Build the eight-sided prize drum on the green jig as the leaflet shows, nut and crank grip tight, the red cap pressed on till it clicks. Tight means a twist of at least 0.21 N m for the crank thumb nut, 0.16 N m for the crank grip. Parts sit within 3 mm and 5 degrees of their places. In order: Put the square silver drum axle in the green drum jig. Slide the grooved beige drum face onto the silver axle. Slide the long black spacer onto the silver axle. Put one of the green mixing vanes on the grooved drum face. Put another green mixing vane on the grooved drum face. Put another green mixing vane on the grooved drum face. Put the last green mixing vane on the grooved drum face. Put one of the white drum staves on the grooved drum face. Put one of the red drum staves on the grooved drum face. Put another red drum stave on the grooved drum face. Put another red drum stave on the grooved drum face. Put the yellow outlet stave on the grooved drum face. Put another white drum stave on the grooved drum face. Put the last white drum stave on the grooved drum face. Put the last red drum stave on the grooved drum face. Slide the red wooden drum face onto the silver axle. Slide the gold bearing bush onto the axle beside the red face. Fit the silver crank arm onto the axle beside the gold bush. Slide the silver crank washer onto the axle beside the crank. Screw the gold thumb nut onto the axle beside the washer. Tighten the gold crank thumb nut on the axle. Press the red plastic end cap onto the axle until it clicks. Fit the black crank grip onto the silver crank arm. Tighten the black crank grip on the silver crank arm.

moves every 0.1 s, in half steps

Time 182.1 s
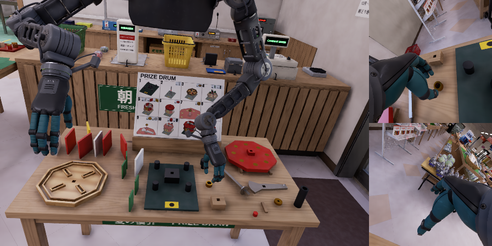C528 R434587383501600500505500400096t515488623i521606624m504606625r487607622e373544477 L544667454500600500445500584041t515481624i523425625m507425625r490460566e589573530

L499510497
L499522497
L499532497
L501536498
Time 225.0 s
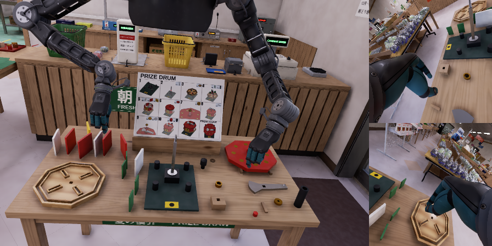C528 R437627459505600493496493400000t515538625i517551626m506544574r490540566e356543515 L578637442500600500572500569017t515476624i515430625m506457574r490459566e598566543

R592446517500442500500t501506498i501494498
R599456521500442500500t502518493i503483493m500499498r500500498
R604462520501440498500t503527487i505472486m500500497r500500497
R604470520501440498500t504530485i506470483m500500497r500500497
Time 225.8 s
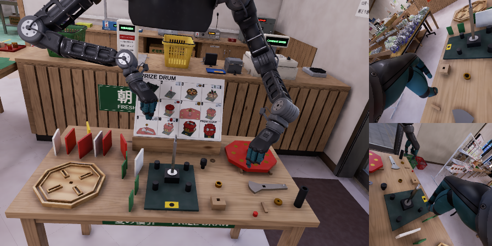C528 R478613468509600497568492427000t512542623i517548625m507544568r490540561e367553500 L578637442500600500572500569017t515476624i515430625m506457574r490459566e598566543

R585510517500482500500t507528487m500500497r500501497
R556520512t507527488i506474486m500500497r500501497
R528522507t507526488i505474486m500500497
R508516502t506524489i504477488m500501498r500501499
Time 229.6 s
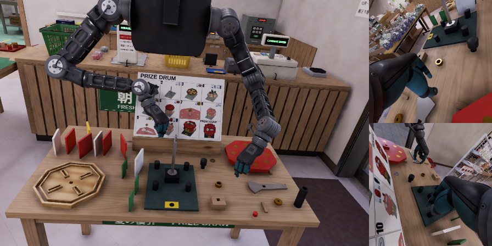C528 R489646492509600498574492433000t510543623i517548625m507545563r490543556e376591518 L577667463500600500572500569017t515476624i515430625m506457574r490459566e597596564

hold
hold
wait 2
Lt499502501i499497501
Lt499511502i499487502
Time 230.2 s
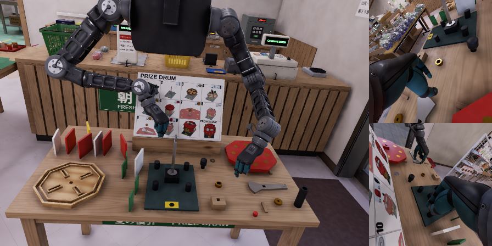C528 R489646492509600498574492433000t510543623i517548625m507545563r490543556e376591518 L577666463500600500572500569019t515477625i515428626m506457574r490459566e597595564

Lt499524501i499478501
Lt500530499i500471498
Lt501526497i501478497
Li501487497
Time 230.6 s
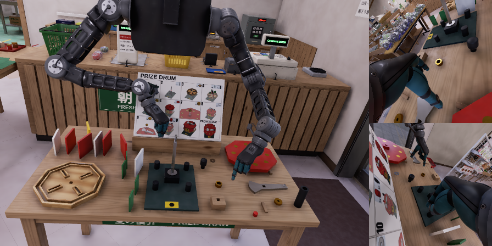C528 R489646492509600498574492433000t510543623i517548625m507545563r490543556e376591518 L577666463500600500572500569067t515509624i515397625m506457574r490459566e597595564

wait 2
Rt508527487i505474485
Rt507520491i504481491
Rt506505499i500501500m500500502r500499501
Rt502477504i498533504m500499506r500498504
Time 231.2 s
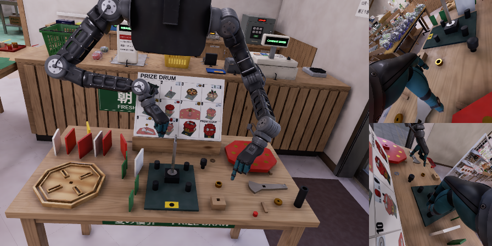C528 R489646492509600498574492433000t512542624i517552626m507544564r490543556e376591518 L577666463500600500572500569071t515512623i515395624m506457574r490459566e597595564

Rt503453502i496547501r500499505
Ri498548498m500500506r500500507
Rt503468497i501527496m500500502r500499506
Rt502483496i502512497m500500505
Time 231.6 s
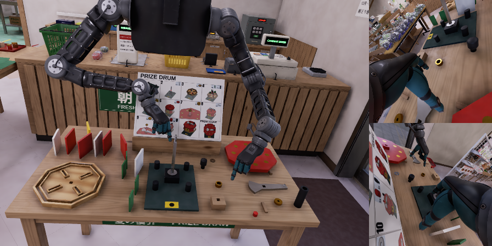C528 R489646492509600498574492433063t515495625i515602625m507544570r490541564e376591518 L577666463500600500572500569071t515512623i515395624m506457574r490459566e597595564

Rr500499503
hold
hold
R500492500t500504501i500498501
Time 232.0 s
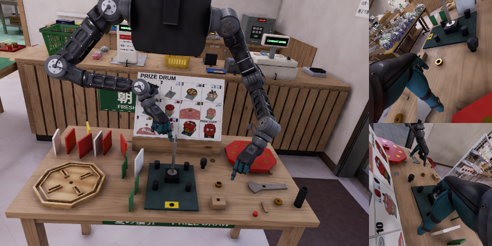C528 R489646492509600498574492433072t515488623i516605624m507544574r490541566e376591518 L577666463500600500572500569071t515512623i515395624m506457574r490459566e597595564

R500480500t500516501i500489501
R500464500t499516499i499489501
R500456500t499513496i499487496
R500460500t500510491i500488489
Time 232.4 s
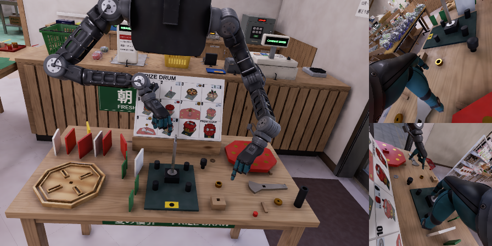C528 R489640492509600498574492433048t515505623i515592625m507544574r490541566e375590517 L577666463500600500572500569071t515512623i515395624m506457574r490459566e597595564

R500472500t501511484i501486483
R500486500t501510487i501489487
Rt500507494i500495496
Rt499504499i500497499m500500499r500500499
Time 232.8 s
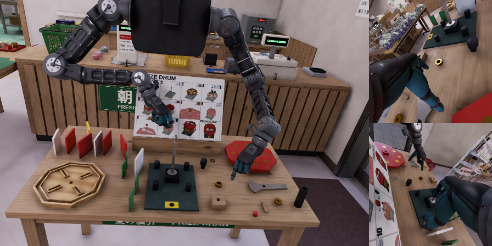C528 R489636492509600498574492433027t516518608i516576609m507544574r490541566e375590517 L577666463500600500572500569071t515512623i515395624m506457574r490459566e597595564

Rt501504499m499500500
Rt501507497i501496498m500500499r500500498
Rt502513495i502490495m500500497r500500497
R499500497t500499499i500499499m500500501r500500501
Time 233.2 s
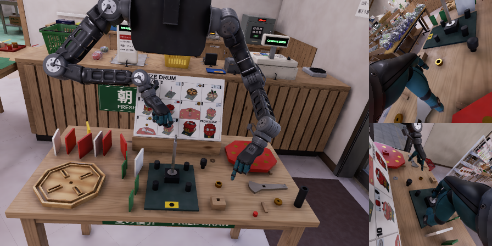C528 R489636492509600498574492433014t517528605i517569606m506544572r490541564e375590517 L577666463500600500572500569071t515512623i515395624m506457574r490459566e597595564

R497504494499500502500t500501500i501495499m500499500r500499500
R491510483499498506500t499494502i499504502m500500502r500500502
R485516470496496511500t500497501r500500501e503502499
R479520457494496515500e503504502
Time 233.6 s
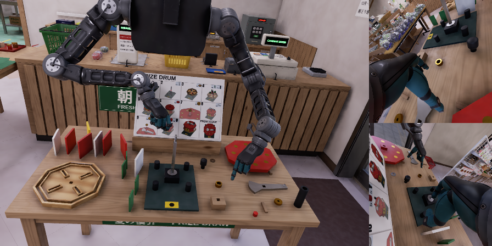C528 R487638487504600496575494434020t516522607i517572607m506544574r490540566e375589516 L577666463500600500572500569071t515512623i515395624m506457574r490459566e597595564

R470526448494496518500e504504505
R462528438495494520500e504504500
R452532428495492525500e504504500
R443534423495492527500e506506501
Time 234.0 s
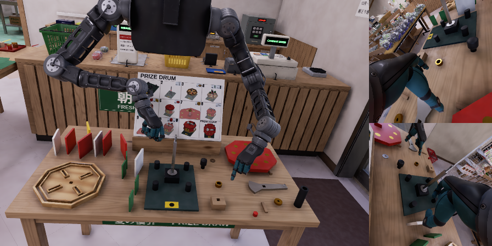C528 R478644474489599492578504438021t517522607i517572607m506544574r490540566e376590516 L577666463500600500572500569071t515512623i515395624m506457574r490459566e597595564

R433532417499490530500e506506501
R426532413502488529500e506506501 L500500500
R415530411504488528500e506506501
R407528413506488525500e507506504
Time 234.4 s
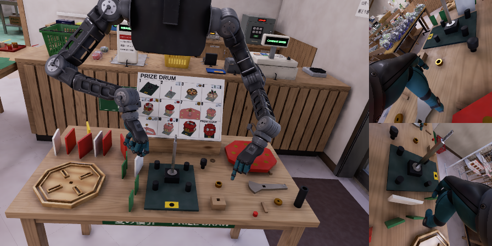C528 R462651456470595492581521444021t517522607i517572607m506544574r490540566e377591516 L577666463500600500572500569071t515512623i515395624m506457574r490459566e597595564

R400526418510486522500e506506506
R394524424512484519500e507506504
R390522431515482514500e504506505
R387520440516482509500e504508505
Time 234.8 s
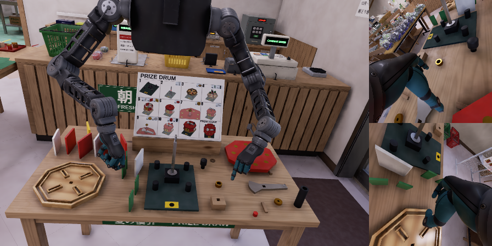C528 R440655441460592497583535456021t517522607i517572607m506544574r490540566e379593517 L577666463500600500572500569071t515512623i515395624m506457574r490459566e597595564

R386516449515482502500e505506508
R390516458514482496500e505506508
R392516467512480491500e505506508
R396516476509480484500e505506508
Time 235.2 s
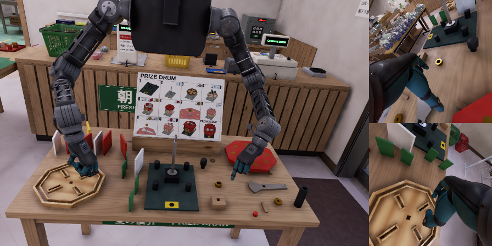C528 R418659433464593501589535471021t517522607i517572607m506544574r490540566e380594519 L577666463500600500572500569071t515512623i515395624m506457574r490459566e597595564

R402514484505482480500e504506509
R409514493502482478500e503506511
R416512497495484476500e501506510
R421510500492486474500e501504510
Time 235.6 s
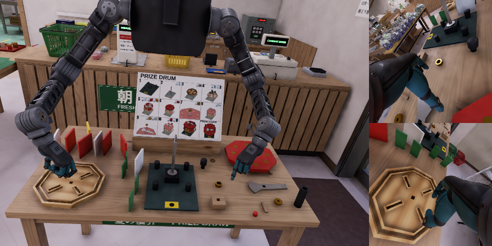C528 R400661431480598497597519482021t517522607i517572607m506544574r490540566e380595521 L577666463500600500572500569071t515512623i515395624m506457574r490459566e597595564

R431510503489488475500e502504508
R439510506486490476500e502504508
R445508507484492479500e502504508
R451508508483494481500e502504508
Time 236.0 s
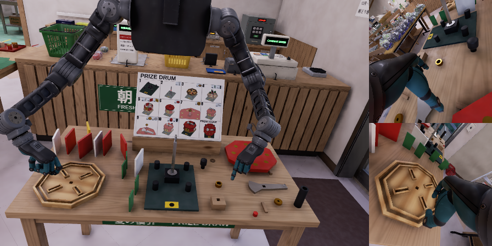C528 R389663432496599488599503487021t517522607i517572607m506544574r490540566e380596522 L577666463500600500572500569071t515512623i515395624m506457574r490459566e597595564

R461506507482496483500e502504508
R468504507486498485500e500502507
R474502505487500487500e500502504
R479502504489500491500e501502503
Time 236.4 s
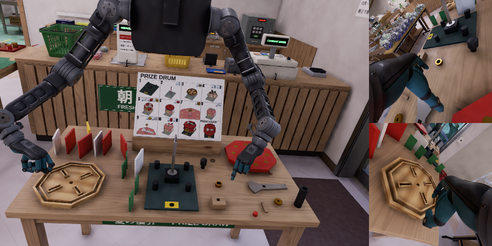C528 R382664433508597477599489489021t517522607i517572607m506544574r490540566e381596524 L577666463500600500572500569071t515512623i515395624m506457574r490459566e597595564

R486502504493500496500
R492502502497500498500
hold
hold
